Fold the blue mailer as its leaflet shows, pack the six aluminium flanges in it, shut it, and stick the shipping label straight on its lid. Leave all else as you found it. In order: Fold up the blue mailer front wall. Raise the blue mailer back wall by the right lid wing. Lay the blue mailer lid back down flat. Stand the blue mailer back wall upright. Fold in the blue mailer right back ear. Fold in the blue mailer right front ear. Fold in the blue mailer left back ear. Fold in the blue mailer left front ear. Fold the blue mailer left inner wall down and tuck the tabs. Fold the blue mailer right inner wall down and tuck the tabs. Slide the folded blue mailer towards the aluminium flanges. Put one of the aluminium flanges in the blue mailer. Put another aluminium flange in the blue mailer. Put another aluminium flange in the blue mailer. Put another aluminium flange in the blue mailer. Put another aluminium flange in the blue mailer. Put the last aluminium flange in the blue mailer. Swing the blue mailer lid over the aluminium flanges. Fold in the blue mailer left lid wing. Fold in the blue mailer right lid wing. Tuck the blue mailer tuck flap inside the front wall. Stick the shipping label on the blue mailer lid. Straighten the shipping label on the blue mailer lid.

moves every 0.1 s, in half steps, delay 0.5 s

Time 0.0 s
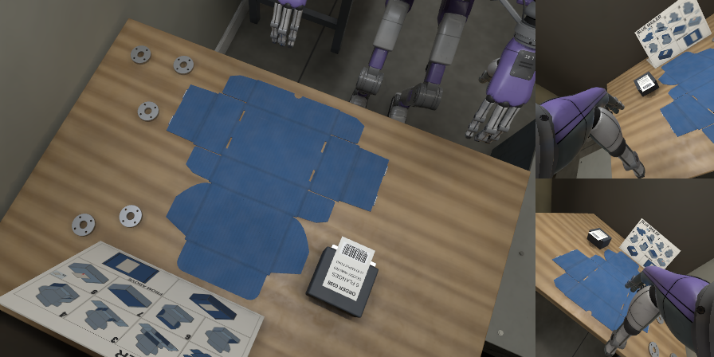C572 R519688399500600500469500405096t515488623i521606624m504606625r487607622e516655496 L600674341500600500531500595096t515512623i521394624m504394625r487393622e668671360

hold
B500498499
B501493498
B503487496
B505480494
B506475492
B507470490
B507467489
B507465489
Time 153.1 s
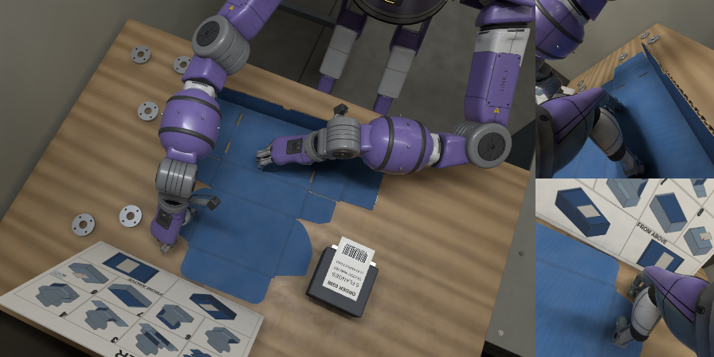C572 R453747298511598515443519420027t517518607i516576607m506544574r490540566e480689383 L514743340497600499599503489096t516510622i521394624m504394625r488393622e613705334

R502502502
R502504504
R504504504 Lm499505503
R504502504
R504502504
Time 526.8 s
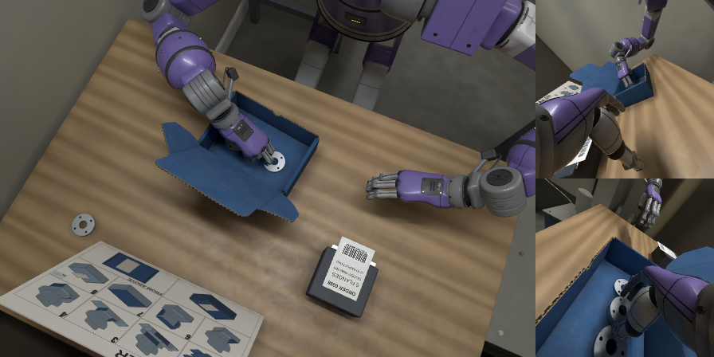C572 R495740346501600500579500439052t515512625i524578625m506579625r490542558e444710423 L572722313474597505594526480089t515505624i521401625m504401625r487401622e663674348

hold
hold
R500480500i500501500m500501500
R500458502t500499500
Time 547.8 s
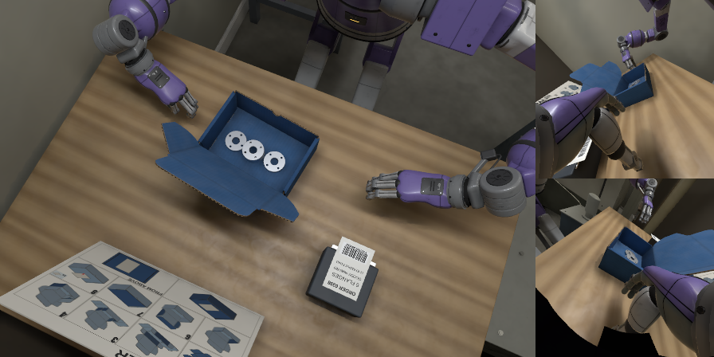C572 R449734375501600499579499439064t515507624i524586625m506586626r490540566e451712451 L572722313475597506594526480089t515505624i521401625m504401625r487401622e663674348

R452500456500534500500
R446498452500538500500
R448498454500536502500
R448498454500536502500
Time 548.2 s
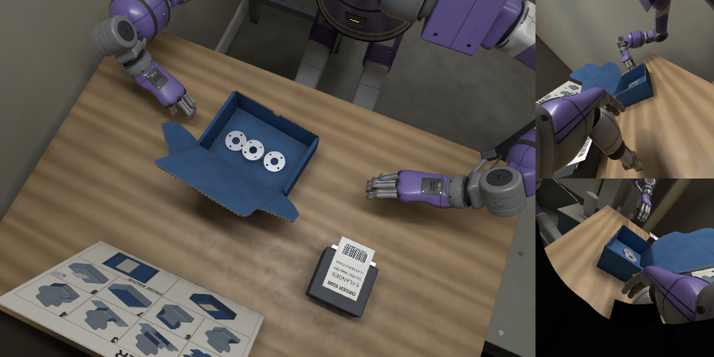C572 R446734373501600499576499435064t515507624i524586625m506586626r490540566e450712449 L572722313474597506594526480089t515505624i521401625m504401625r487401622e663674348

R450500454500538500500
R450502452498538500500
R452502452498538502500
R454502452500538502500
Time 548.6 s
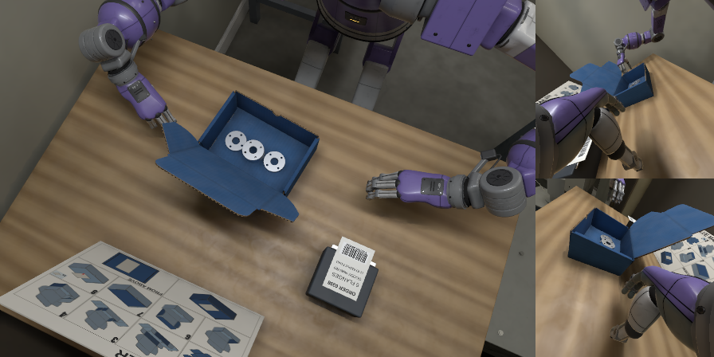C572 R436734363501600500557499418064t515507624i524586625m506586626r490540566e447711444 L572722313475597505594526480089t515505624i521401625m504401625r487401622e663674348

R456502454500536502500
R454502454498538502500
R454502456498538502500
R454500456498538500500
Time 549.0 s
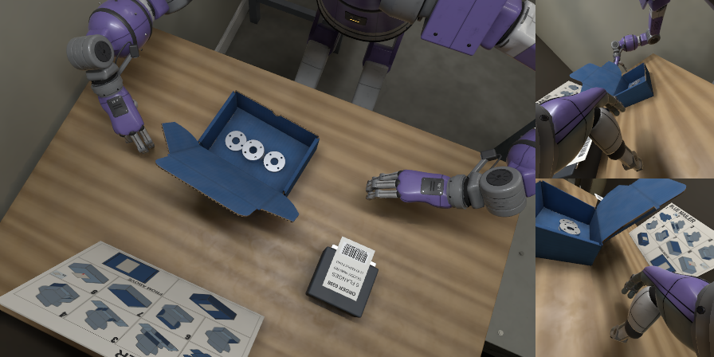C572 R426734354501600500535499406064t515507624i524586625m506586626r490540566e445710439 L572722313475597505594526480089t515505624i521401625m504401625r487401622e663674348

R456500454500536500500
R454500452500536502500
R456500452500538502500
R456500454498538502500
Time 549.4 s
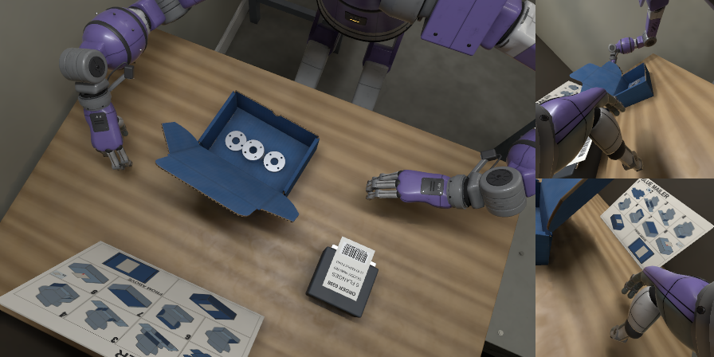C572 R417735344500600500508500400064t515507624i524586625m506586626r490540566e444710431 L572722313475597505594526480089t515505624i521401625m504401625r487401622e663674348

R458502454498536502500
R462502460500532502500
R468500468500528502500
R476498476500522502500
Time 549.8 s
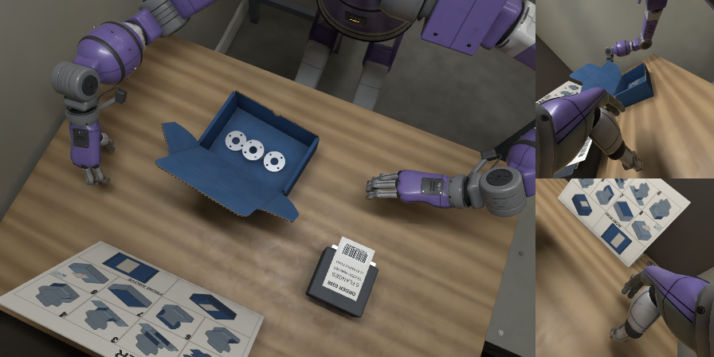C572 R407735335500600500481500402064t515507624i524586625m506586626r490540566e443709421 L572722313475597505594526480089t515505624i521401625m504401625r487401622e663674348

R482498484500514502500
R492500492498508500500
hold
hold
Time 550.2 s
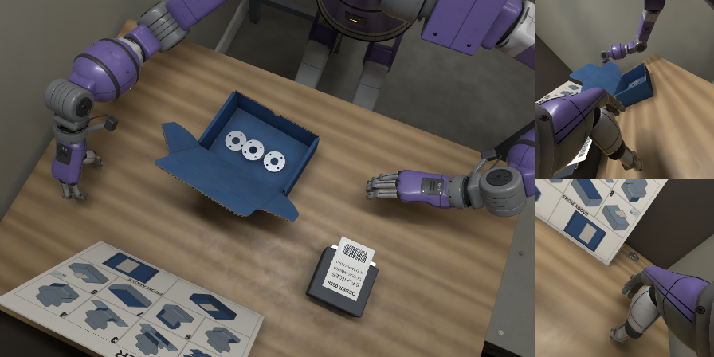C572 R398735326500600500457500410064t515507624i524586625m506586626r490540566e444707410 L572722313475597505594526480089t515505624i521401625m504401625r487401622e663674348

R500500500
hold
B501497503
B502492507
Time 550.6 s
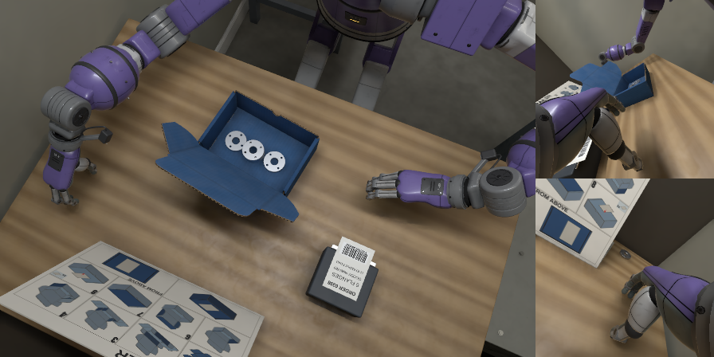C572 R395735323500600499449499414064t515507624i524586625m506586626r490540566e444706405 L572722313475597505594526480089t515505624i521401625m504401625r487401622e663674348

B504487512
B506481517
B508476522
B509472526
B510469529
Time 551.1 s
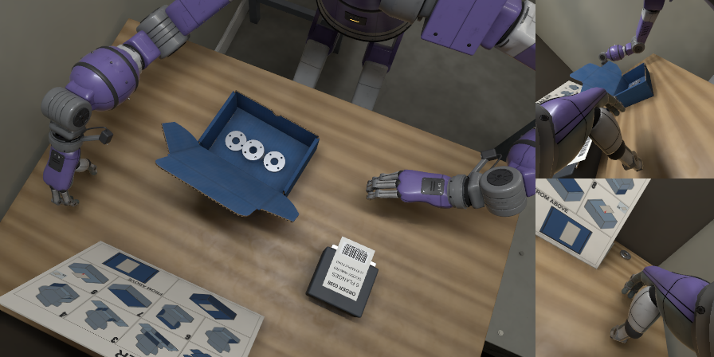C572 R395734322500600499449499414064t515507624i524586625m506586626r490540566e444706405 L572722314474596505594526480089t515505624i521401625m504401625r487401622e663674348

B510467530
B511465532
B512463534
B512463534
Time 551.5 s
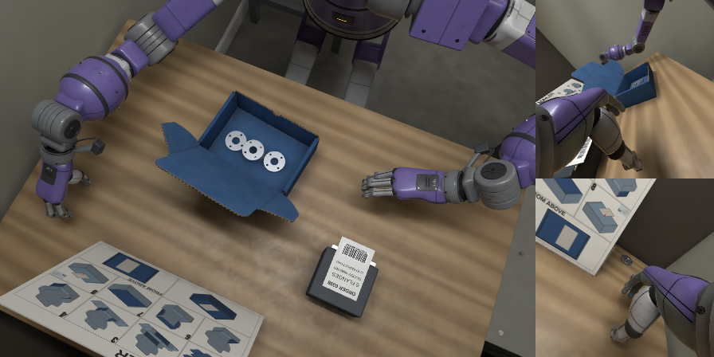C572 R392734314500600499454499411064t515507624i524586625m506586626r490540566e437706400 L569722315474596504595526485089t515505624i521401625m504401625r487401622e659674354

B512464533
B511467531
B510469529
B509472526
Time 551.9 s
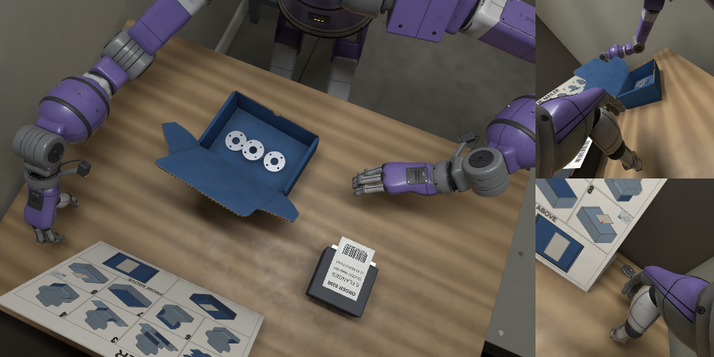C572 R387734298500600499464499407064t515507624i524586625m506586626r490540566e422706387 L563721318474596501596526496089t515505624i521401625m504401625r487401622e647674367

B508476523
B506481518
R502498500500500502500 B504486513
B503491508
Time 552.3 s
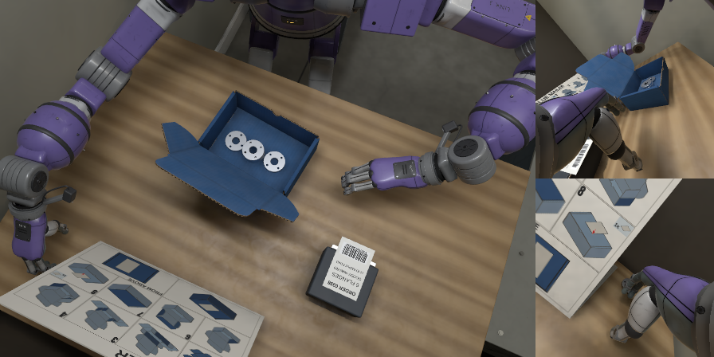C572 R385735285500600499472499404064t515507624i524586625m506586626r490540566e413706378 L558721320474597499596526504089t515505624i521401625m504401625r487401622e639674375

hold
hold
hold
hold
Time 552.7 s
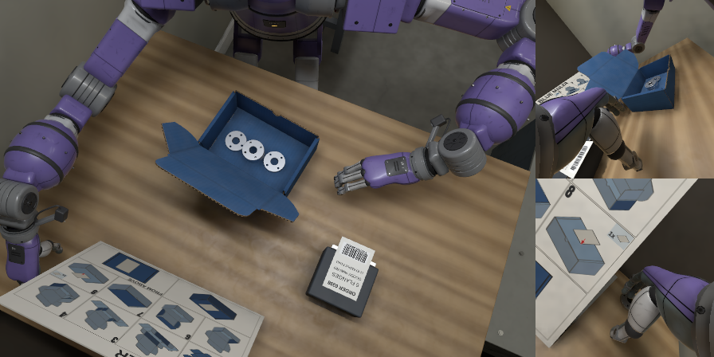C572 R384735275500600499478499403064t515507624i524586625m506586626r490540566e406706369 L554722320474597497596526510089t515505624i521401625m504401625r487401622e631674381

hold
hold
hold
R490500490
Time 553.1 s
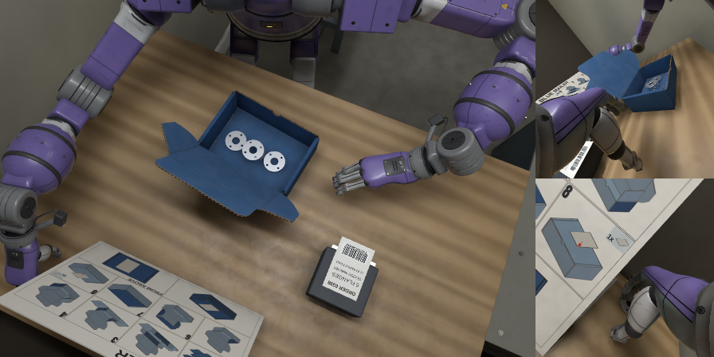C572 R384734273499600499479499402064t515507624i524586625m506586626r490540566e404706367 L554722320474597497596526511089t515505624i521401625m504401625r487401622e630674382

R478502478
R470508468500502500500
R468514464
R474520468500502500500
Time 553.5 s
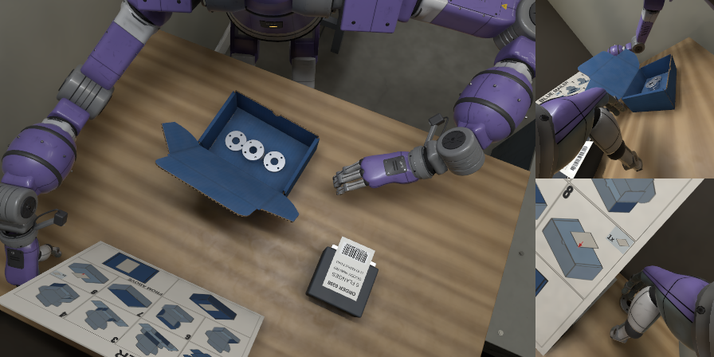C572 R384735273499600499479499402064t515507624i524586625m506586626r490540566e404706367 L554722321474597497596526511089t515505624i521401625m504401625r487401622e630674382

R480524474
R488524482
R494520488
R498512494
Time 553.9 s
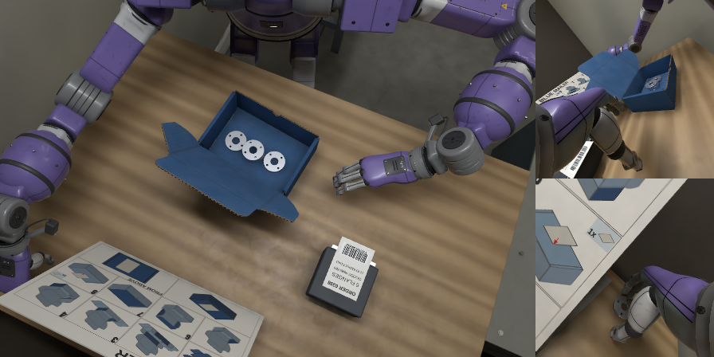C572 R379736268500600500478500402064t515507624i524586625m506586626r490540566e405703362 L554722321474597497596526511089t515505624i521401625m504401625r487401622e630674382

hold
hold
R498502498t500501500i500499500m500499500
R498506498t500503500i500497500m500497500
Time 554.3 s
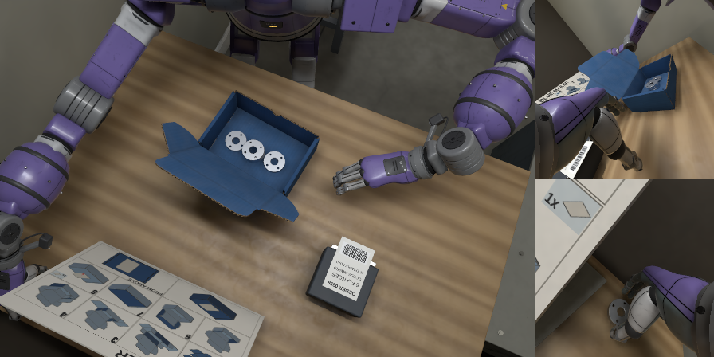C572 R375741263500600500477500403064t515507624i524586625m506586626r490540566e408697355 L554722321474597497596526511089t515505624i521401625m504401625r487401622e630674382

R498506496t500505500
R498508498t500502500
hold
R500502500
hold
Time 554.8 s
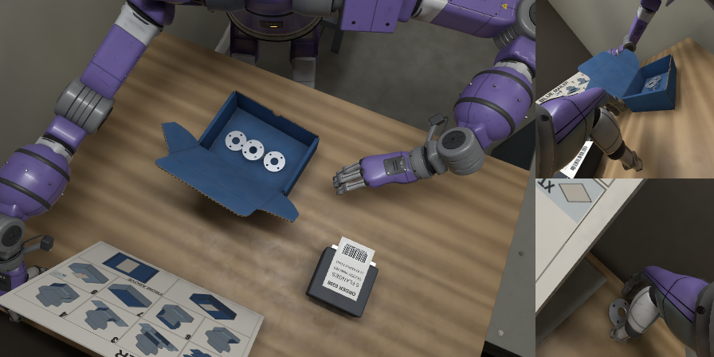C572 R375742263500600500477500403064t515507624i524586625m506586626r490540566e409697354 L554721321474597497596526511089t515505624i521401625m504401625r487401622e630674382

hold
R500502500
R500506500
R500510500
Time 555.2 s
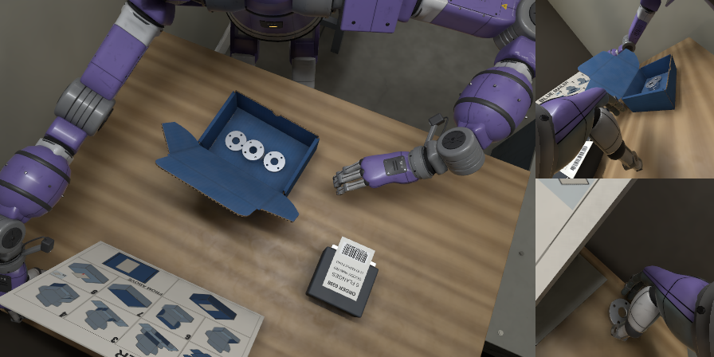C572 R375743262500600500477500403058t515510624i524583625m506583626r490540566e410696353 L554722321474597497596526511089t515505624i521401625m504401625r487401622e630674382

R500510500
R500512500m500501500
R500514500
Rt500501500
hold
R500512502m500502500
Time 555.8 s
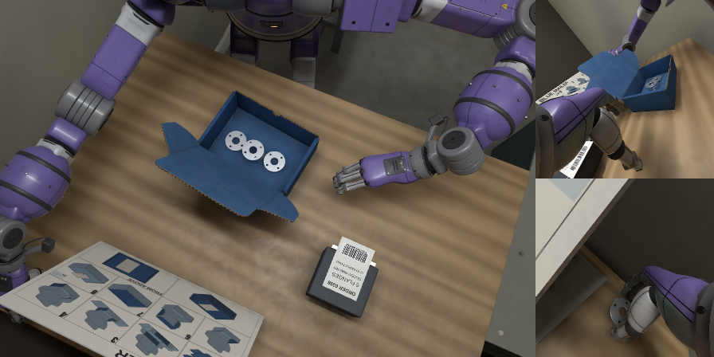C572 R375744262500600499477499403058t515510624i524583625m506583625r490540566e410696353 L554721321474597497596526511089t515505624i521401625m504401625r487401622e630674382

hold
Rt500502500
Rt500502501
R500512500m500501501
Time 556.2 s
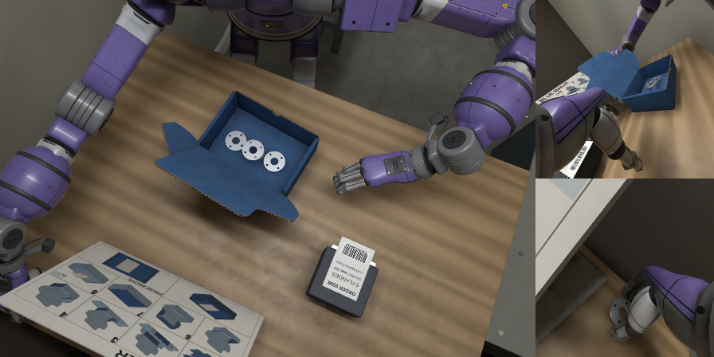C572 R375744262500600500477499403058t515510624i524583625m506583625r490540566e410696353 L554722321474597497596526511089t515505624i521401625m504401625r487401622e630674382

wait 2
Rt500506500i500494500m500495500
Rt500511500i500488500m500489500
R500512502i500488500m500488500
Ri500495500m500489500
Rt500499499m500499500
Rt501506499i499498500m500497499
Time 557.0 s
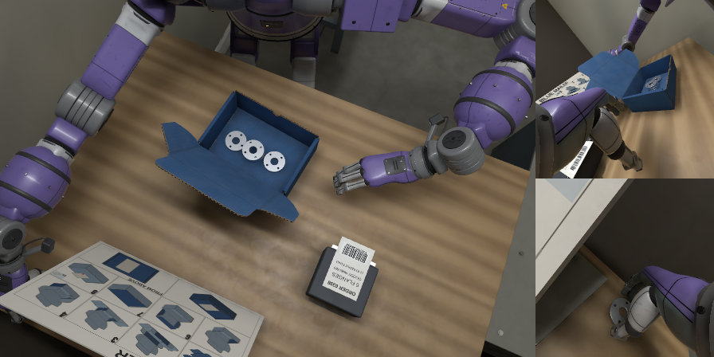C572 R375743262500600500477500403059t515510625i524583625m506584625r490540566e410696352 L554721321474597497596526511089t515505624i521401625m504401625r487401622e630674382

R500510500t501513498i499495499m500495498r500500497
Rt501518498i499493498m500494498
R500510500r500500497
Rt501518498i499492499m500491498r500500497
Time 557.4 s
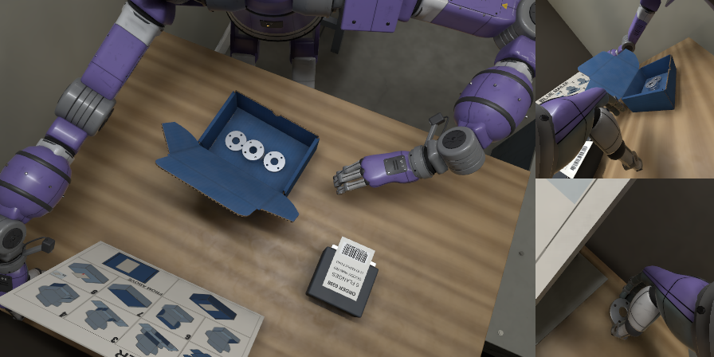C572 R375743262500600500477500403048t515511625i524573625m506574626r490540566e410696353 L554721321474597497596526511089t515505624i521401625m504401625r487401622e630674382

R500510500
Rr500500497
hold
Rm500492498r500501497
hold
